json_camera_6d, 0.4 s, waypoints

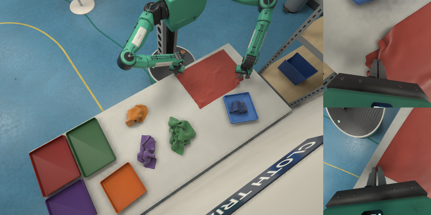R 118 -265 1402, 1 35 94, 96 27 -11, 6. L 621 -246 1385, 9 37 93, -97 -18 17, 2. Base. Camera 2015, -1 -35 -94
{"right": {"position": [0.118, -0.265, 1.402], "rotation": [0.293, -0.897, 0.331, 0.956, 0.271, -0.114], "gripper": 0.006}, "left": {"position": [0.621, -0.246, 1.385], "rotation": [-0.225, 0.913, -0.340, -0.970, -0.177, 0.167], "gripper": 0.002}, "base": [0.000, 0.000, 0.000]}

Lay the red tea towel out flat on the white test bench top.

{"right": {"position": [0.118, -0.265, 1.404], "rotation": [0.306, -0.894, 0.329, 0.952, 0.282, -0.118], "gripper": 0.008}, "left": {"position": [0.617, -0.252, 1.369], "rotation": [-0.226, 0.914, -0.337, -0.924, -0.092, 0.370], "gripper": 0.000}, "base": [0.000, 0.000, 0.000]}
